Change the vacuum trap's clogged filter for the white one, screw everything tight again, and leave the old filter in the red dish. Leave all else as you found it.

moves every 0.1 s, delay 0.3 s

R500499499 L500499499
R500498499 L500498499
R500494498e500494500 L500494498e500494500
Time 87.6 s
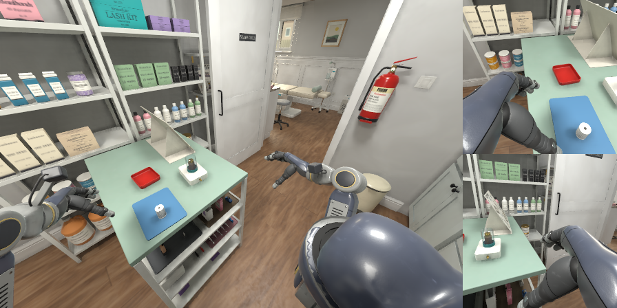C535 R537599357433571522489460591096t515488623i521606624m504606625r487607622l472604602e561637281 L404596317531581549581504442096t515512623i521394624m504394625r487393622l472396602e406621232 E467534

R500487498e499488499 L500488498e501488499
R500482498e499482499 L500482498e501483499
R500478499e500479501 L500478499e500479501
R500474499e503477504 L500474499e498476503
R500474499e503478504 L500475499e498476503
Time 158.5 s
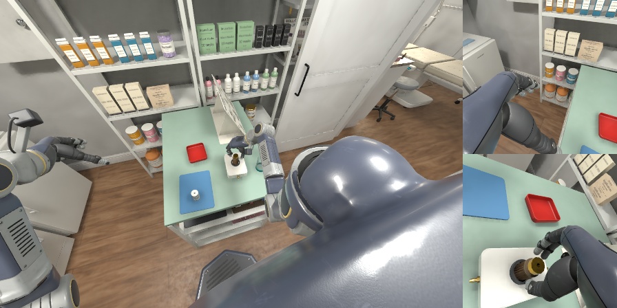C552 R505664370500600499424500565042t515518625i524575626m507576625r490540566l479538559e539633283 L399589314529581551584504447096t515512623i521394624m504394625r487393622l472396602e406613229 E464552

R499500499500550500500e487501493
R499500499500550499500
R498500499500550499500e485497516
R498500500500550499500
R498500499499552499500
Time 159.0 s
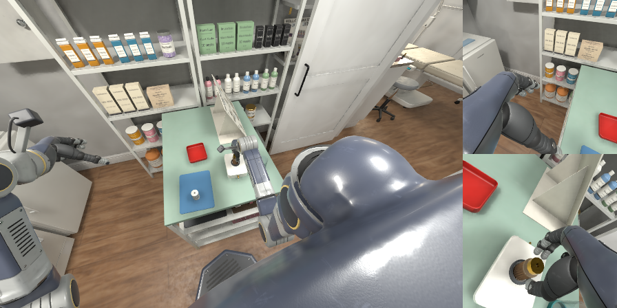C552 R506664370499600499500501600042t515518625i524575626m507576625r490540566l479539559e534635275 L399589314529581551584504447096t515512623i521394624m504394625r487393622l472396602e406613229 E464552

R499499500499553499500
R499499500499553499500
R499499499499553499500
R499498498499552499500
R499498498499552500500
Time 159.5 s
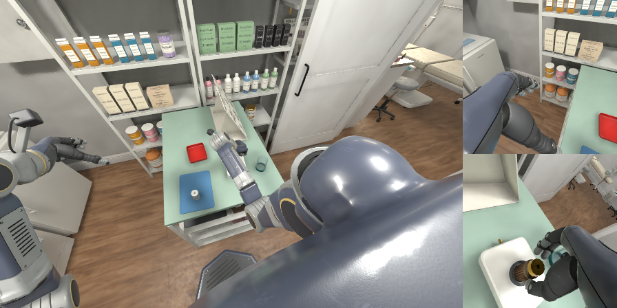C552 R506664371499600501584501555042t515518625i524575626m507576625r490540566l479539559e521630291 L399589314529581551585504447096t515512623i521394624m504394625r487393622l472396602e406613229 E464552

R500498499500552500500
R500498499499537500500
R500499498499515500500
R501499498
hold
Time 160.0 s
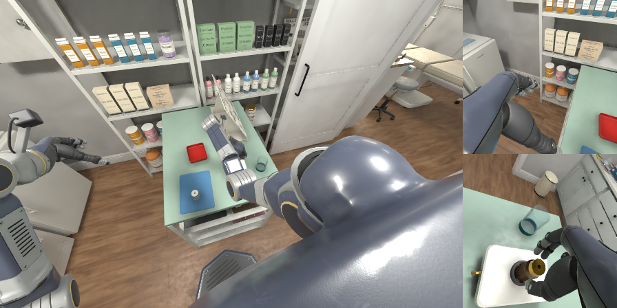C552 R505664371500600500592500461042t515518625i524575626m507576625r490540566l479539559e507615309 L399589314529581551585504447096t515512623i521394624m504394625r487393622l472396602e406613229 E464552

Rt500503500i500497500m500498500
Rt500506500i500494500m500495500
Rt500506500i500494500m500495500
Rt500506500i500494500m500495500
Rt500505500i500494500m500495500
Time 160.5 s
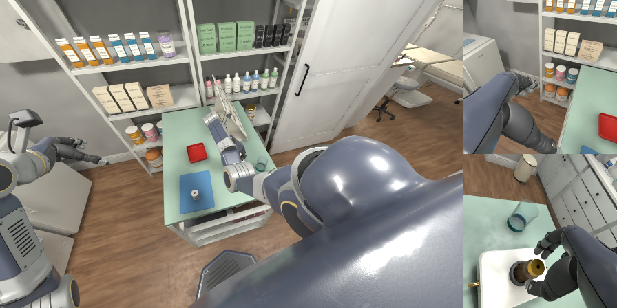C552 R505664370500600500590500456039t515519625i524573626m507574625r490540566l479539559e507615309 L399589314529581551584504447096t515512623i521394624m504394625r487393622l472396602e406614229 E464552

Rt500505500i500494500m500495500
Rt500506500i500494500m500494500
Rt500501500i500498500m500494500
Rt500500499m500497500
R500499499500494500500t500509498i499495499m500498499r500500499
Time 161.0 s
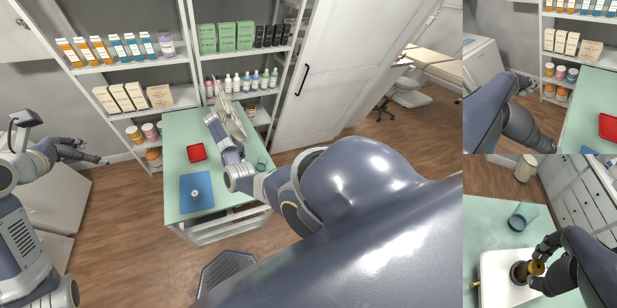C552 R505664370500600500590500456023t515527625i524564626m507566626r490540566l479539559e507615309 L399589314529581551584504447096t515512623i521394624m504394625r487393622l472396602e406613229 E464552

R500499499500486500500t501516496i498492498m499496498r500500497l500501498
R500499499501472500500t501520495i498490497m499493497l501500497
R501499499501458500500m500493497r500500497l501501497
R501499499500450500500r500500497l501501498
R501499499500448500500i499490497m500493497r500500497l501501498
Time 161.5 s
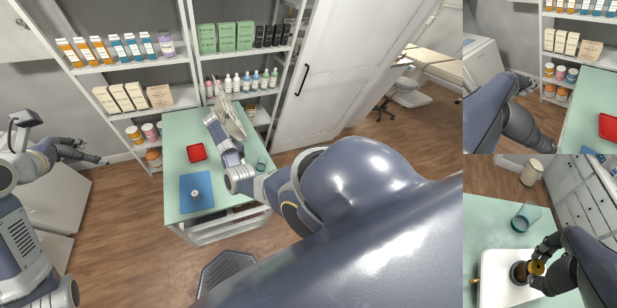C552 R505664370500600500596500470020t515528625i524563626m506564626r490540564l478539558e509619304 L399589314529581551584504447096t515512623i521394624m504394625r487393622l472396602e406613229 E464552

R501500499500448500500r500500497l500500498
R501500499500447500500
R501500499500447500500r500501497l500500498
R501500499500448500500
R501500499500449500500
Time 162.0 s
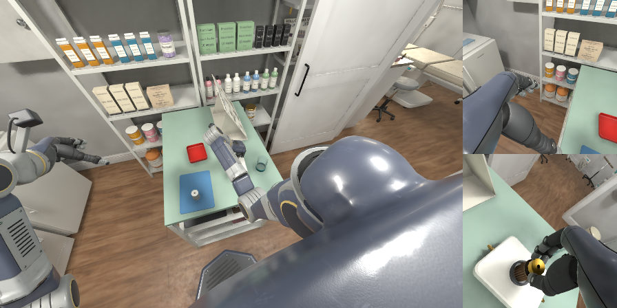C552 R505664370500600500579500561019t515529625i525563626m506564625r490540560l479540554e525632286 L399589314529581551584504447096t515512623i521394624m504394625r487393622l472396602e406613229 E464552

R501500499500449501500r500501498l500501499
R501500499500450501500e514501494
R501500499501450501500e516500506
R501500499500450501500t501517495r499501499l500501499
R501500499500449500500
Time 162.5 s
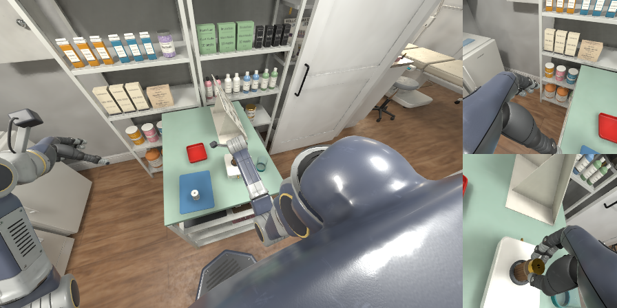C552 R505664370501600499492501600019t515529625i525563626m506564625r490542557l479541552e535635275 L399589314529581551584504447096t515512623i521394624m504394625r487393622l472396602e406613229 E464552

R501500500500447501500
R501500500499447501500
R501500499500447500500e515482548
R501500499500447500500
R501500499500447500500
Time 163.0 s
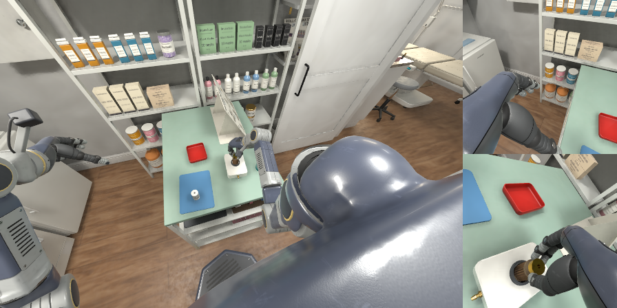C552 R505664370500600500413500549019t515529625i525563626m506564625r490543556l478542551e540631290 L399588314529581551584504447096t515512623i521394624m504394625r487393622l472396602e406613229 E464552

R500500499500447500500
R500500499499448500500
R500500499499448500500
R500500499500447500500
R500500499501447500500
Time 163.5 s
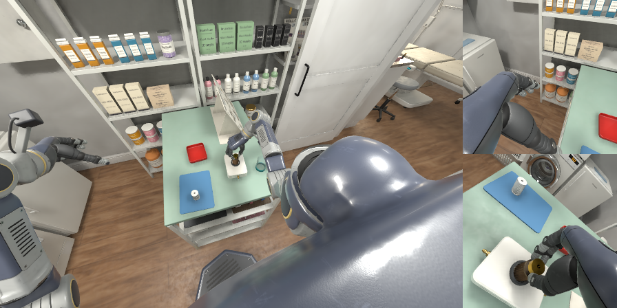C552 R505664370500600500417500444019t515529625i525563626m506564625r490543556l478542551e543617316 L399589314529581551585504447096t515512623i521394624m504394625r487393622l472396602e406614229 E464552

R500500499501448500500
R500500499500448500500t502517495i497489497
R501500499500460500500
R501500499500481500500
hold
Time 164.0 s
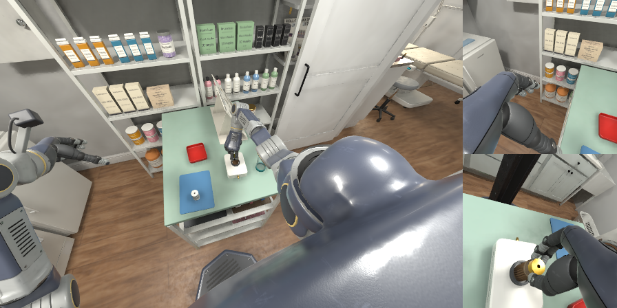C552 R505664370500600500493500400019t515529625i525563626m506564625r490543556l478542551e531600330 L399589314529581551585504447096t515512623i521394624m504394625r487393622l472396602e406614229 E464552

hold
Rt501513496i499491497m500495498
R500500499501501500500t500504499i500497499m500498499
R500500499500507500500t500499500i500501500m500501500
R501500499500515500500t500498500i499502500m500502500
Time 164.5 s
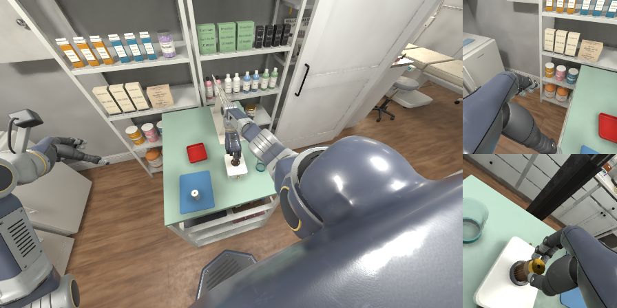C552 R505664370500600500520500402019t515529625i524563626m506564625r490543556l478542551e529600330 L399589314529581551584504447096t515512623i521394624m504394625r487393622l472396602e406614229 E464552

R501500498501531500500t500497500i499503500m500503500
R500500498501545500500t501496500i499504500m500504500
R500499498500551501500t500490500i500513499m500511500r500500503l500498504
R501499498500552501500t500492500i500510499m500508500r500499504l500499503e525529475
R501499498500553500500t500495500i500506499m500504500r500498507l501498506
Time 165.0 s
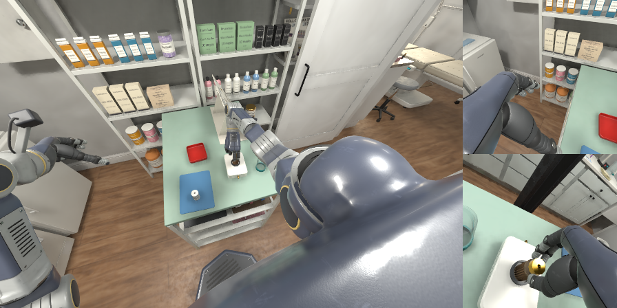C552 R505664370501600500484501401026t515526625i524566626m506567625r490543556l478542551e535604327 L399589314529581551584504447096t515512623i521394624m504394625r487393622l472396602e406614229 E464552

R500498498500553500500i500500499r500499504l501500503
R500499498500553500500i500499500r500501503l500500503
R500500499500553500500t500501500r500500502l500500502
R500499499500552500500r500500502
R500499498500552500500
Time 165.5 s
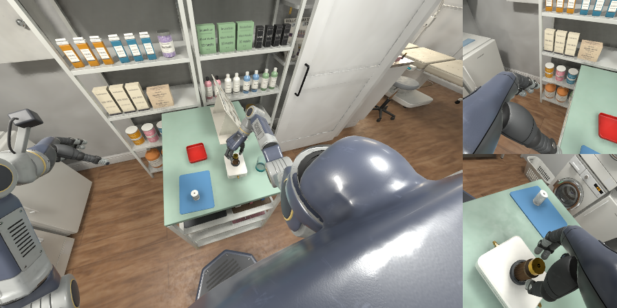C552 R505664370500600500408500461043t515518625i523576625m506575625r490541563l478540557e544622308 L399589314529581551584504447096t515512623i521394624m504394625r487393622l472396602e406614229 E464552

R500499498500552500500r500500501l501500501
R499499499500552500500r500499501
R499499499500551500500
R499500499501550500500r500499501
R499500499501550499500e490503481
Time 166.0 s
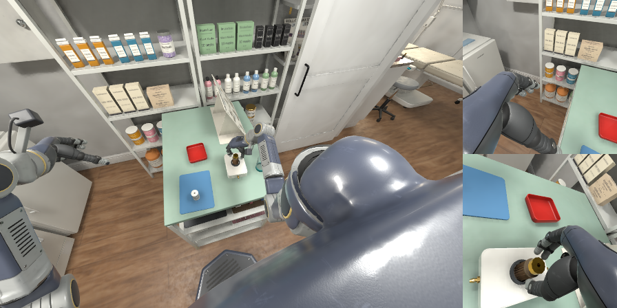C552 R505664370500600499418500557042t515518625i524576625m506575625r490541565l479539559e539633283 L399589314529581551584504447096t515512623i521394624m504394625r487393622l472396602e406614229 E464552

R499500499500550499500e487501493
R499500499500550499500
R499500499500550499500e485498516
R499499500500551499500
R498500499499552500500
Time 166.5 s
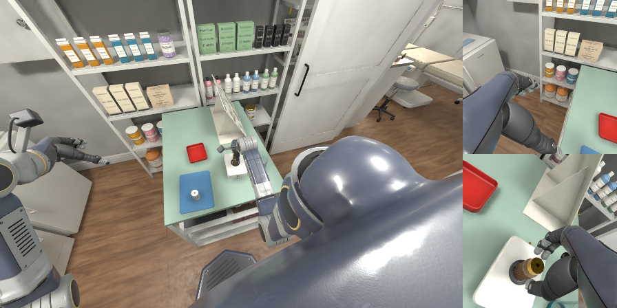C552 R506664370499600500500500600042t515518625i524576625m506575625r490540566l479540559e534635275 L399589314529581551584504447096t515512623i521394624m504394625r487393622l472396602e406613229 E464552

R499499500499553499500
R499499499499553499500
R498499499499553499500
R499499499499552499500
R499498498499552500500
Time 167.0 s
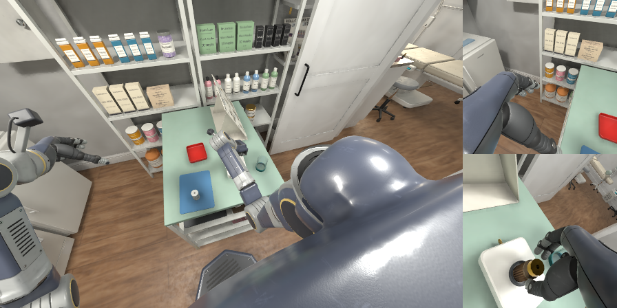C552 R506664371499600501584500555042t515518625i524576625m506575625r490540566l479540559e521630291 L399589314529581551585504447096t515512623i521394624m504394625r487393622l472396602e406613229 E464552

R500498498499552500500
R500498499499537500500
R500498499500515500500
R500499498
hold
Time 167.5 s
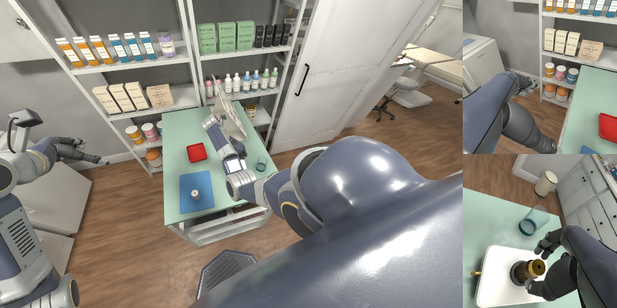C552 R506664370500600500592500462042t515518625i524576625m506575625r490540566l479540559e507615309 L399589314529581551585504447096t515512623i521394624m504394625r487393622l472396602e406613229 E464552

hold
hold
Rt500506500i500495500m500495500
hold
Rt500506500i500495500m500495500
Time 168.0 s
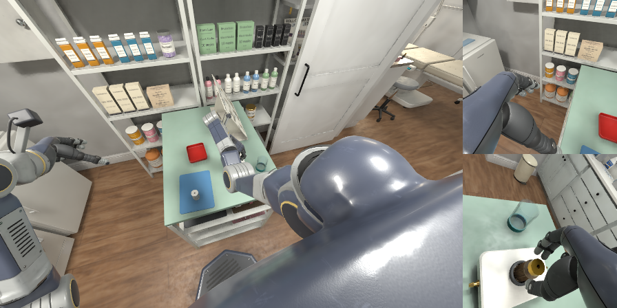C552 R505664370500600500590500456042t515518625i524576625m506575625r490540566l479540559e507615309 L399588314529581551584504447096t515512623i521394624m504394625r487393622l472396602e406613229 E464552

Rt500505500i500495500m500495500
Rt500505500i500495500m500495500
Rt500506500i500495500m500495500
Rt500501500i500495500m500495500
Ri500495500m500495500
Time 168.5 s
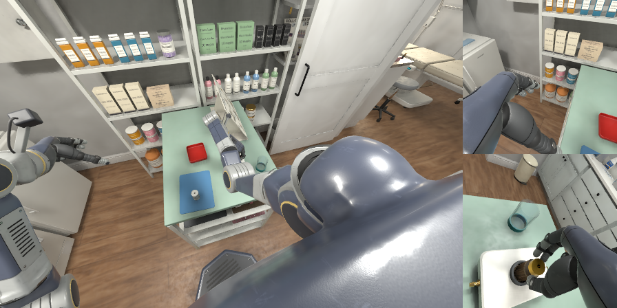C552 R505664370500600500590500456025t515527625i524567625m506567625r490540566l479540559e507615309 L399589314529581551584504447096t515512623i521394624m504394625r487393622l472396602e406613229 E464552

Rt500507498i500498499m500498499
Rt501515496i499496498m500496497r500501498l500500498
Rt501520494i499494498m500494497r500500497
Rm500493497l501500497
R501499499500498500500i499493498r500500497
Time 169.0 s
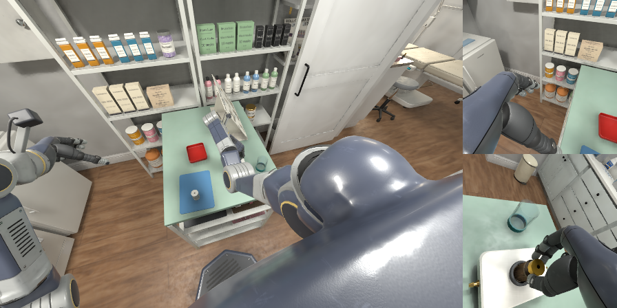C552 R505664370500600500590500456021t515528625i524564625m506564625r490540566l479540559e507615309 L399588314529581551584504447096t515512623i521394624m504394625r487393622l472396602e406613229 E464552

R502498498500491500500t502517495r500500497l501501498
R502498499500480500500l500500498
R502499499500465500500r500500497l500500498
R502499499501453500500
R501499499501448500500r500501497l500501498
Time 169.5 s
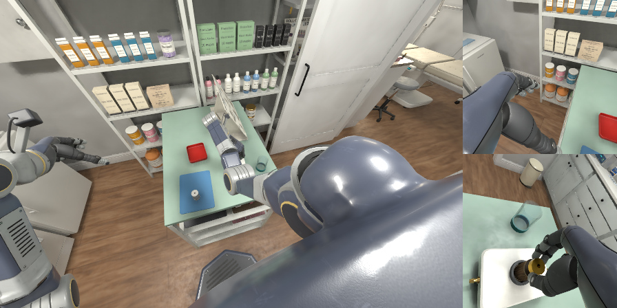C552 R505664370500600500596500470020t516529624i524564625m506564625r490540561l479540555e508618306 L399589314529581551584504447096t515512623i521394624m504394625r487393622l472396602e406613229 E464552

R501499500500447500500
R502499500500447500500
R501499500500447500500t500517495r500501498l500501498
R501499500501448500500
R501499500501448500500
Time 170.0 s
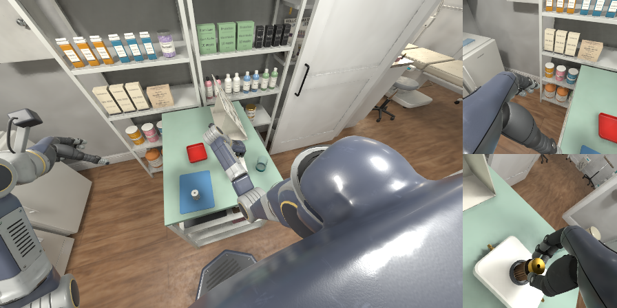C552 R505664370500600499579501561020t516529624i524564625m506564625r490541558l478541552e523631288 L399588314529581551584504447096t515512623i521394624m504394625r487393622l472396602e406613229 E464552

R501499500500449500500r500502499
R501499500500450501500e514502489
R501499500501450501500e515500500
R501499499501450501500
R501500499500449500500e510496522
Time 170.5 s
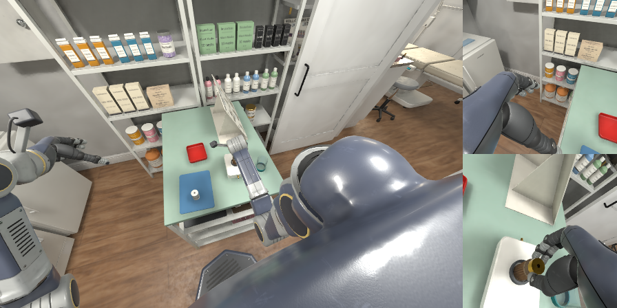C552 R505664370500600499493501600020t516529624i524564625m506564625r490543556l478542551e534635275 L399588314529581551584504447096t515512623i521394624m504394625r487393622l472396602e406613229 E464552

R500500500500447500500
R500500499500447501500
R500499499500447501500
R500500499499447500500
R500500499499447500500
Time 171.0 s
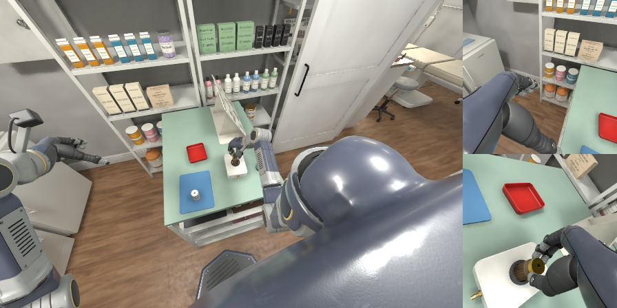C552 R505664371500600500413500550020t516529624i524564625m506564625r490543556l478542551e540632287 L399589314529581551584504447096t515512623i521394624m504394625r487393622l472396602e406614229 E464552

R500499499500447500500
R500499499500447500500
R500500498500448500500
R500500498500448500500
R500500499500448500500
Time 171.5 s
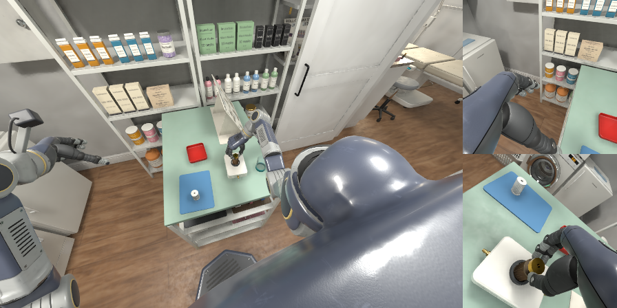C552 R505664370500600500412500452020t516529624i524565625m506564625r490543556l478542551e543619313 L399589314529581551584504447096t515512623i521394624m504394625r487393622l472396602e406614229 E464552

R500500499500448500500
R501500498500448500500
R501499498500451500500
R501498498500470500500
R501497498500490500500
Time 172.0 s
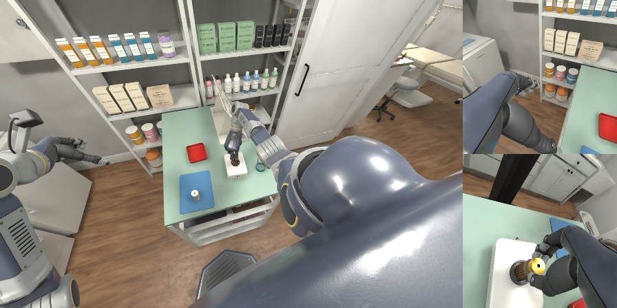C552 R505664370500600500493500400020t516529624i524564625m506564625r490543556l478542551e532602329 L399589314529581551585504447096t515512623i521394624m504394625r487393622l472396602e406614229 E464552

R501496498
R501495498
hold
hold
hold
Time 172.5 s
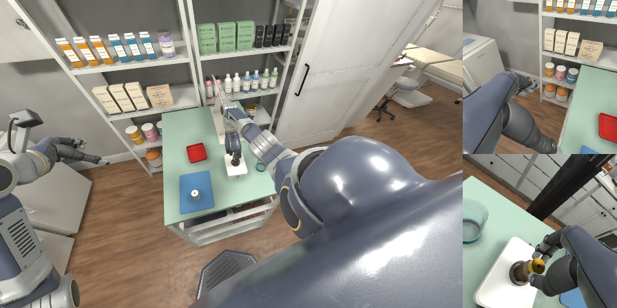C552 R505663370500600500520500402020t515529624i524564625m506564625r490543556l478542551e529600330 L399589314529581551584504447096t515512623i521394624m504394625r487393622l472396602e406614229 E464552

R496487497501509500500e512492506
R489477494501519500500e523489508
R474483485500532501500e518503499
R459493478499545501500e511522485
R451497475499550501500e508533476
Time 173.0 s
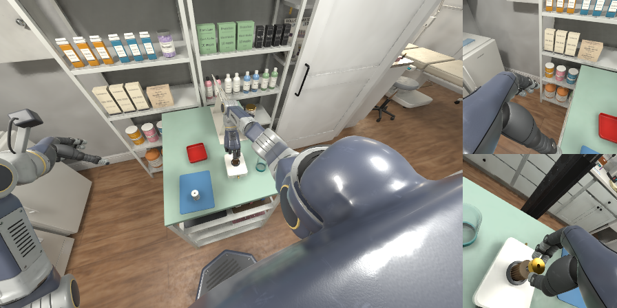C552 R503658369501600501506501400020t515530624i524564625m506564625r490543556l478542551e535598331 L399589314529581551584504447096t515512623i521394624m504394625r487393622l472396602e406614229 E464552

R449498476500551500500
R449499476500552500500
R452501476500552501500
R458509479501553501500
R467519483501554501500
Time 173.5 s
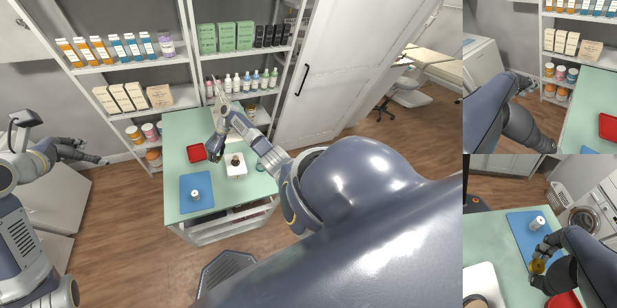C552 R478656357502600500425501434020t515530624i524564625m506564625r490543556l478542551e540615318 L399589314529581551584504447096t515512623i521394624m504394625r487393622l472396602e406613229 E464552

R480533489501554501500
R491545495501551501500
R497549498501538501500
R500546499501523501500
R501535500501511500500
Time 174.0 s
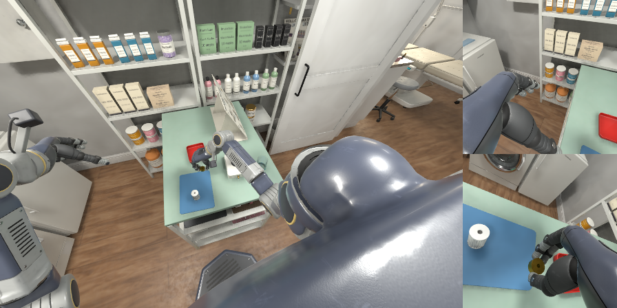C552 R462673350500600499406501534020t515530624i524564625m506564625r490543556l478542551e539632289 L399589314529581551584504447096t515512623i521394624m504394625r487393622l472396602e406613229 E464552

R501522500
R502510500
R502503499501500500500
hold
hold
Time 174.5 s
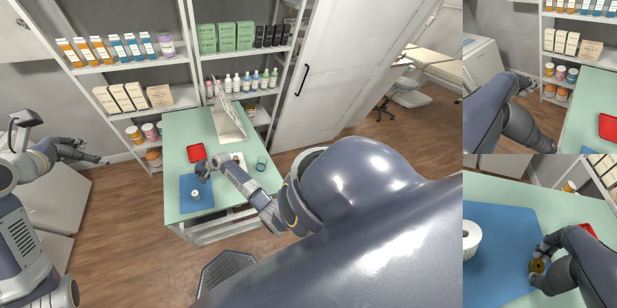C552 R462686350500600499412500547020t515530624i524564625m506564625r490543556l478542551e538634282 L399589314529581551584504447096t515512623i521394624m504394625r487393622l472396602e406613229 E464552

Rt501512497i499494498m500495498
Rt500504499i500498499m500498499
R501500499t500499500i500501500m500501500
Rt500498500i500502500m500502500
Rt500497500i500503500m500503500
Rt500496500i500504500m500504500
Rt500487500i500512500m500512500r500498504l500499504
Rt500478499i500516500m500516500l500499503
Rt500478499r500498507l501498505
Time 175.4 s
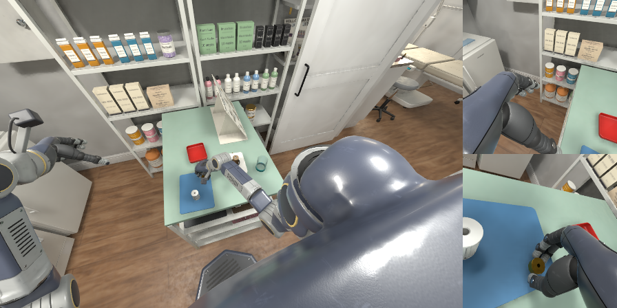C552 R463686350500600500412500548025t515527624i524568625m506567625r490543556l478542551e538634282 L399589314529581551584504447096t515512623i521394624m504394625r487393622l472396602e406614229 E464552

Rt500489499l500500503
Rt499500500i499502500l500501503
Rt500505500r500500502l500500502
Rr500500502
hold
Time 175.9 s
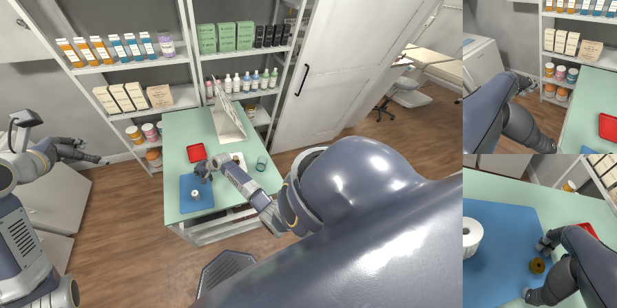C552 R463687350500600500412500547064t515504624i524584625m506584625r490540563l478540556e538634282 L399589314529581551584504447096t515512623i521394624m504394625r487393622l472396602e406613229 E464552

R500496499r500500502l500500501
R500485499
R501473500
R501461500l501499501
R502451500500501500500e502498511
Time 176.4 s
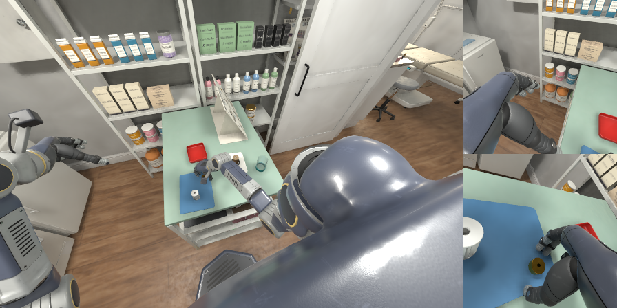C552 R462685350500600500412500547060t515509624i523585625m506584625r490540566l478540558e538634282 L399589314529581551584504447096t515512623i521394624m504394625r487393622l472396602e406613229 E464552

R506448501502507501500e502499507
R512453503504514503500
R522470506506527507500
R531488510508539511500
R535498512508544514500
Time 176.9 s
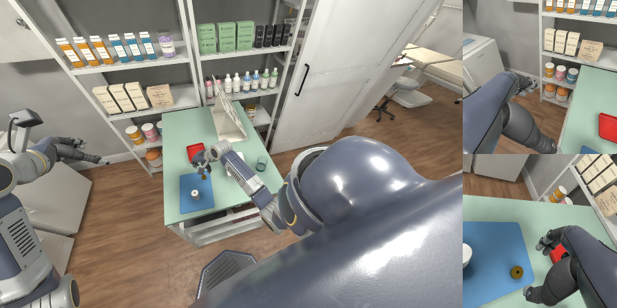C552 R465659351498600503418496557060t515509624i523585625m506584625r490540566l479539559e539633282 L399589314529581551584504447096t515512623i521394624m504394625r487393622l472396602e406613229 E464552

R536502512507545516500
R536504513505544518500
R535505513504543520500
R535505513503542522500
R535504513501541524500
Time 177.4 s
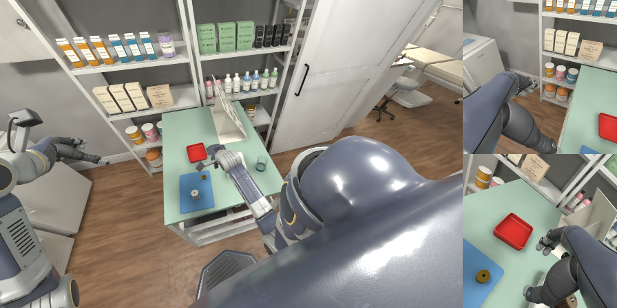C552 R481656358483596522479475595060t515509624i523585625m506584625r490540566l479539559e538635259 L399588314529581551584504447096t515512623i521394624m504394625r487393622l472396602e406613230 E464552

R535504512500540525500
R533504512499537525500
R527503510498529522500
R520502507498520517500
R510501503499510509500
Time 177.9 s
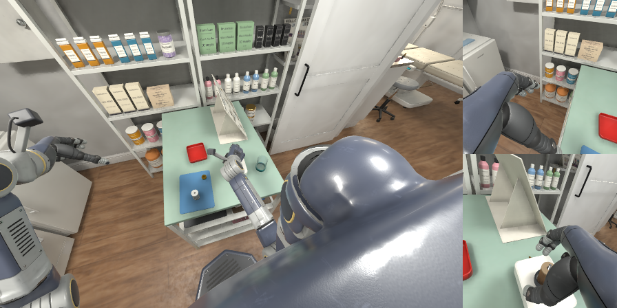C552 R499658367467584543561484577060t515509624i523585625m506584625r490540566l479539559e538634256 L399589314529581551584504447096t515512623i521394624m504394625r487393622l472396602e406613229 E464552

hold
R501500499
hold
R501501499t500504500i500496500m500497500
R500509499t500506500i500497500m500498500r500500499
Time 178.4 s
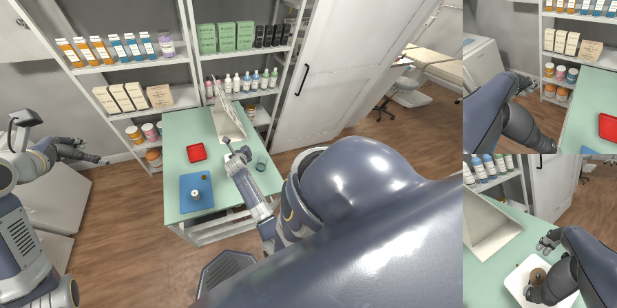C552 R506658370462578550580500560060t515509624i523585625m506584625r490540566l479539559e538635258 L399589314529581551584504447096t515512623i521394624m504394625r487393622l472396602e406613229 E464552

R500517499t500503500i500497500m500497500r499500500
R500521499t500506500i500498500m500498500r500500499
R501522498t499499500i500499500m500499500r499500500
R501519499r500500501
R501514499500501500500r500500501
R501507499
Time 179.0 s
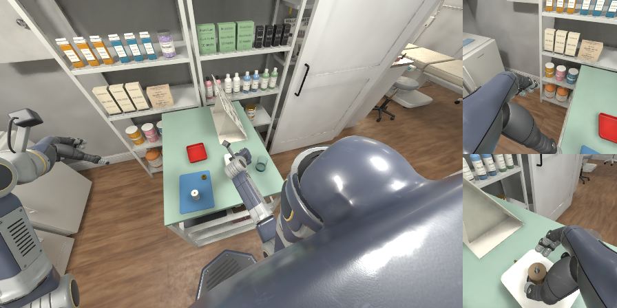C552 R505666370462578550580500560050t516515624i523581625m506581625r490540566l479539559e537634257 L399589314529581551584504447096t515512623i521394624m504394625r487393622l472396602e406613229 E464552

hold
hold
hold
Rt500506500i500495500m500495500
hold
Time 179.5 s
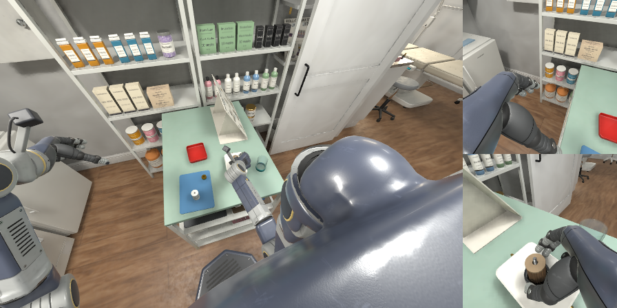C552 R506671370463578551581500559053t515513624i523580625m506581625r490540567l479539559e537634257 L399589314529581551584504447096t515512623i521394624m504394625r487393622l472396602e406613229 E464552

Ri500495500
Rt500504500i500496500m500496500
Ri500496500m500496500
Rt500503500i500496500m500496500
Rt500503500i500496500m500496500
Ri500496500m500496500
